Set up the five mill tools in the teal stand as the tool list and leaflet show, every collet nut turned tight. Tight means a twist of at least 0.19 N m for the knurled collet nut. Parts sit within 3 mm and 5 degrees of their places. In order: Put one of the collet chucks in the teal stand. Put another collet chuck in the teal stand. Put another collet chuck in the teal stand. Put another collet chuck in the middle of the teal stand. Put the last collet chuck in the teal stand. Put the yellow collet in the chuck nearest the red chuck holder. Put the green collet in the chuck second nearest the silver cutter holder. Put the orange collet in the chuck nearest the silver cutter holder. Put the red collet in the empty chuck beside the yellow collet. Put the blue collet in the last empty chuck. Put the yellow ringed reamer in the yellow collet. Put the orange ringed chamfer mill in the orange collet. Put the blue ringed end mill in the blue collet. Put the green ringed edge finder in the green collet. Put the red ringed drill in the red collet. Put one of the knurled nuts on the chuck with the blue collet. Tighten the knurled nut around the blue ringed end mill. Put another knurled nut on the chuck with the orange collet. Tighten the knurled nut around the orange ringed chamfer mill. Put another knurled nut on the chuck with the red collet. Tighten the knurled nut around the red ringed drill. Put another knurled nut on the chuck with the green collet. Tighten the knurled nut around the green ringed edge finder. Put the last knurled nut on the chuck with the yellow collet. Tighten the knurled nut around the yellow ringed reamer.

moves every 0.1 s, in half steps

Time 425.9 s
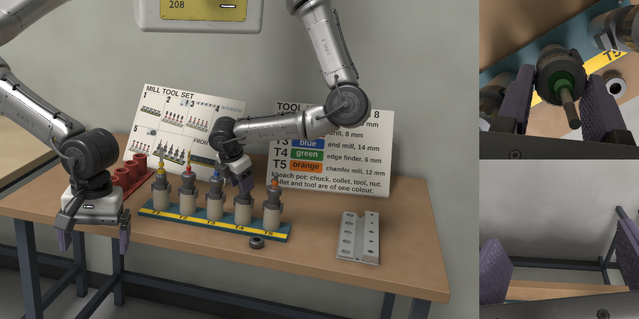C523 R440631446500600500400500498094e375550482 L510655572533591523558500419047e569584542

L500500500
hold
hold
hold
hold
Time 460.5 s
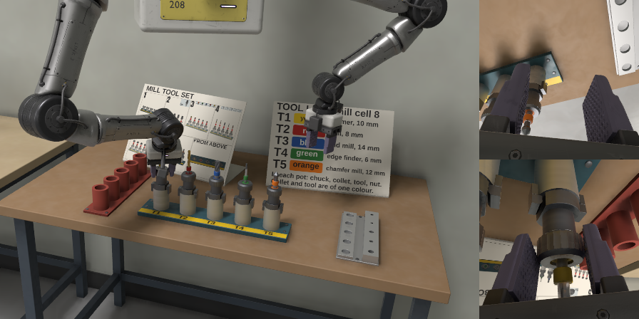C523 R450654587489592538404500472042e394592515 L564631590500600500571500430050e622529603

R494500501502614499508e371480577
R495500503500576500500
R498500501501528502500
R503500501501464502500
R508500498500414500500e600518433
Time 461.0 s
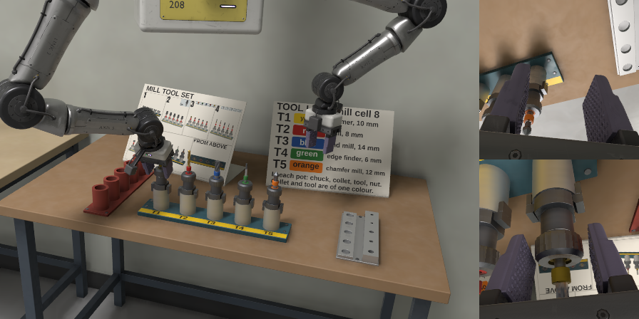C523 R448655588511591539403500526050e379589524 L563631590500600500571500430050e622529603

R511500499500386500500e640520422
R509500500500384500485e646514437
R503500501500422500500e602506466
R500498500499472503500
R493500499501536502500
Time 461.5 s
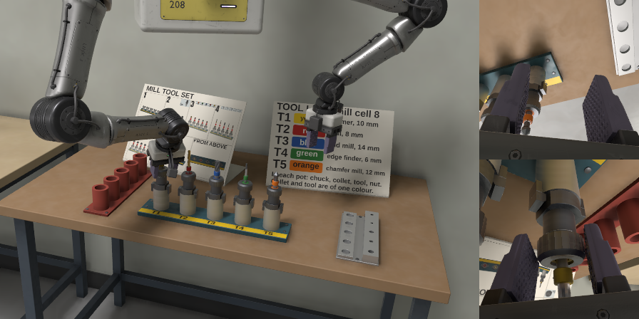C523 R450655587482592536411500454043e405592511 L564631590500600500571500430050e622529602

R496500500500586500500
R494500501500614500500e362486564
R494500501500614500508
R496500500500578500500
R498500501500526500500
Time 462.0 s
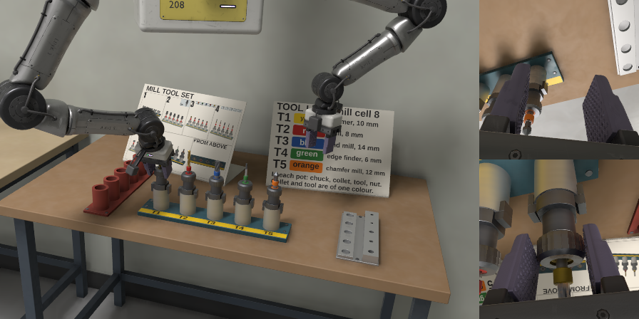C523 R448655587514591538406501533042e377589526 L563631590500600500571500430050e622529603

R503500501500464500500e544508464
R507500501500414500500
R511500496500386500500e640518422
R507498501501384502484e645514439
R503500501499422503500
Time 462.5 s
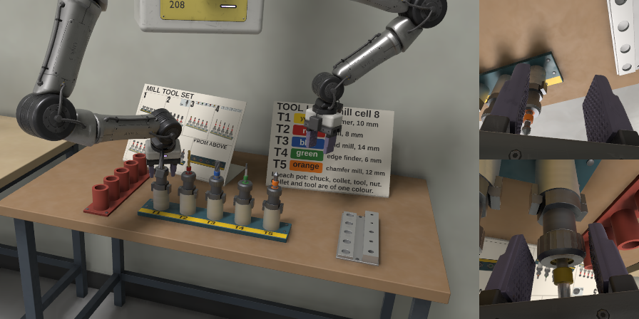C523 R450655587491592539403501475050e400592513 L563631590500600500571500430050e622529603

R500500500501472502500
R496500500501536502500
R496498500500586500500e394490536
R494500501500614500500
R494500501500614500509e370480575
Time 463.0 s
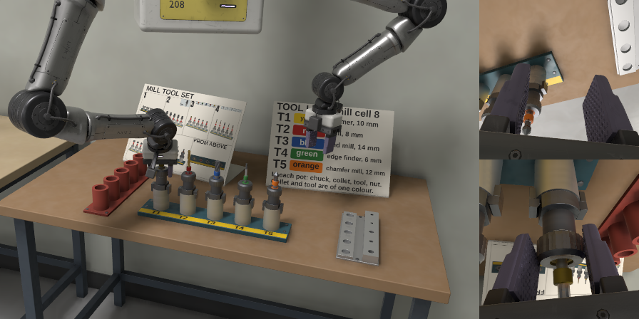C523 R449655587501592540400501502041e387591519 L563631590500600500571500430050e622529602

R496500500500578500500
R498500501500526500500
R503500501501464502500
R507500501501414502500e600518433
R511498499500386500500
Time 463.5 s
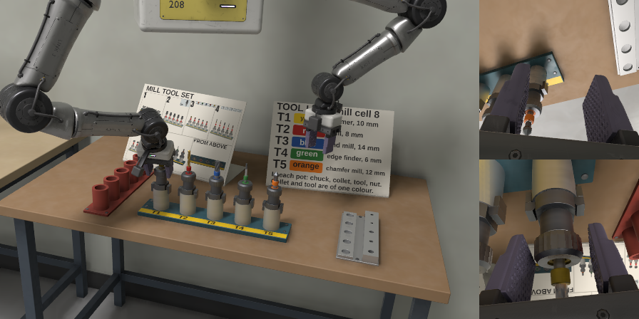C523 R449655588503591540400500507050e386591520 L563631590500600500571500430050e622529602

R509498500500384500484e645514435
R503500501501420502500e605506462
R502500499501472502500
R494500501501536502500
R494500501500586500500e391492538
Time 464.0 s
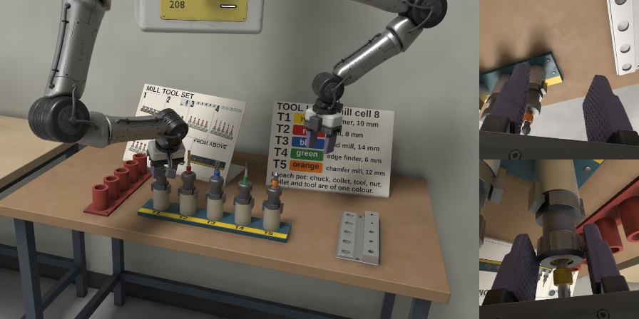C523 R450655587485591538407500463043e402592513 L563631590500600500571500430050e622529602

R492500502500614500500
R492500502500614500508e368480576
R495500503500578500500e417484556
R499500503500526500500
R504500503500462500500
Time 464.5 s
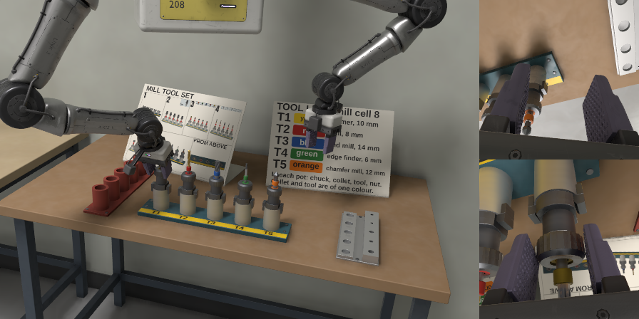C523 R448655587515591538406501535048e377589526 L563631590500600500571500430050e622529602

R507500501500412500500e600518433
R510500497500386500500
R508500498499386503484e646514437
R503498501499422503500e604506465
R502498499501472502500
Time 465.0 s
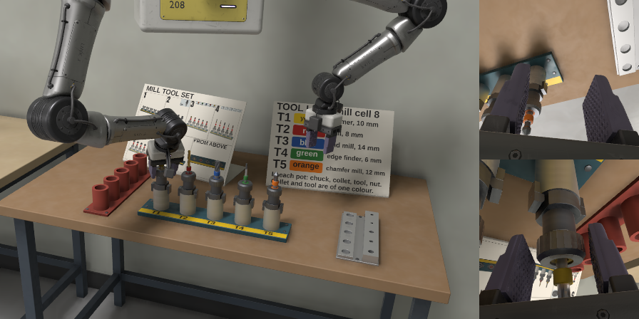C523 R450655587483592536410501456050e405592511 L564630590500600500571500430050e622529603

R496500500501536502500
R493500499500586500500e391492538
R492500502500614500500
R493500504500614500509e368482576
R495500503500576500500
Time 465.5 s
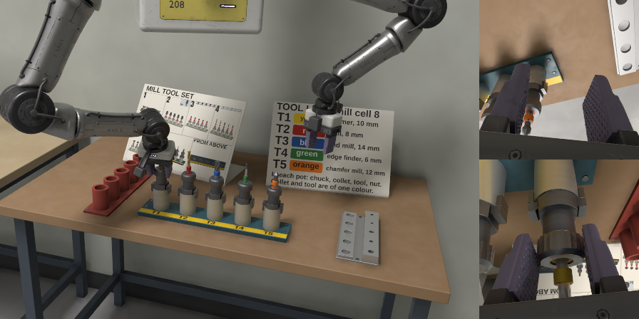C523 R449655587510592539403500523041e381590523 L563631590500600500571500430050e622529602

R499500503500534500500
hold
hold
hold
hold
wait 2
